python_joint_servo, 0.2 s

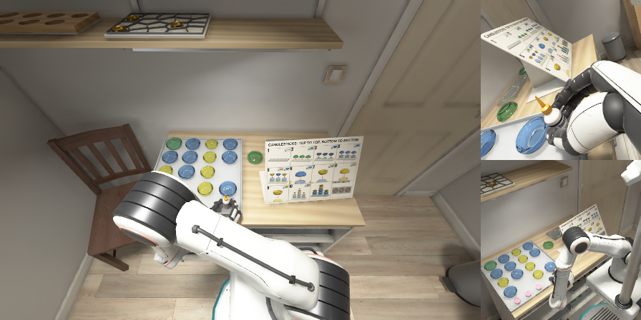R joints -71 54 117 -84 92 -141, 409 218 52, 90 -17 -40, -17 -99 2, 28, tips 22 40 177, 34 89 178, 9 89 178, -14 60 84, -31 58 76. Torso joints 586. Base. Head 0 50. Camera 17 158 828, 64 0 -77, 0 -100 0
arm.servo_j([-1.246, 0.936, 2.045, -1.473, 1.609, -2.463])
arm.gripper.move(0.028)
arm.move_thumb(0.022, 0.040, 0.177)
arm.move_index(0.034, 0.089, 0.178)
arm.move_middle(0.009, 0.089, 0.178)
arm.move_ring(-0.014, 0.060, 0.084)
arm.move_little(-0.031, 0.058, 0.076)
torso.move(0.586)
base.move(0.000, 0.000, 0.000)
head.move(-0.001, 0.881)

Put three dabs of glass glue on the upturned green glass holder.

arm.gripper.move(0.013)
arm.move_thumb(0.022, 0.045, 0.176)
arm.move_index(0.034, 0.087, 0.178)
arm.move_middle(0.009, 0.087, 0.177)
